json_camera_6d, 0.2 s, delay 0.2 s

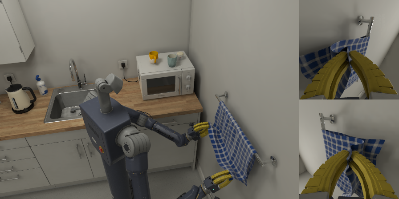R 461 427 1328, 80 -57 -21, 56 57 60, 0. L 411 178 1594, 76 -51 -41, -65 -63 -42, 1. Camera 2176, -5 -79 -61
{"right": {"position": [0.461, 0.427, 1.328], "rotation": [0.218, 0.592, -0.776, 0.562, 0.573, 0.596], "gripper": 0.000}, "left": {"position": [0.411, 0.178, 1.594], "rotation": [0.044, -0.590, 0.806, -0.651, -0.629, -0.425], "gripper": 0.001}}

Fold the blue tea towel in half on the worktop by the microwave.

{"right": {"position": [0.402, 0.390, 1.326], "rotation": [0.319, 0.570, -0.757, 0.641, 0.459, 0.616], "gripper": 0.000}, "left": {"position": [0.350, 0.125, 1.571], "rotation": [0.315, -0.691, 0.650, -0.636, -0.662, -0.396], "gripper": 0.001}}
